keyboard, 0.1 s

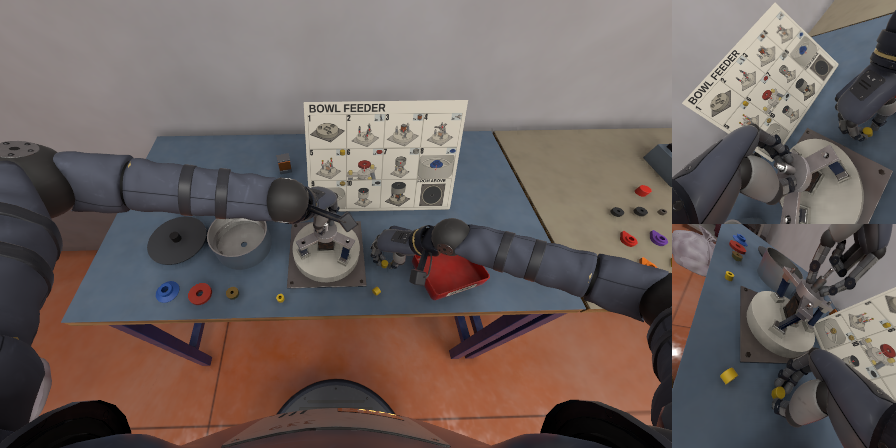R 129 662 344, 0 100 1, -84 0 55, 13, tips 15 32 125, 24 61 125, 5 59 125, -10 43 56, -22 42 51. L -26 545 380, 0 100 0, -40 0 -92, 17, tips 15 -30 124, 24 -61 125, 6 -64 125, -10 -40 66, -21 -39 60. Base. Head 0 55. Camera 679, 0 82 57, 100 0 0

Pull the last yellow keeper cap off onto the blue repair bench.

R> d1 r10 w1 z13 thumb 0 -6 0 index 0 6 0 middle 0 7 0 ring 0 -1 2 L> x6 thumb 0 -2 0 index 0 1 0 middle 0 1 0
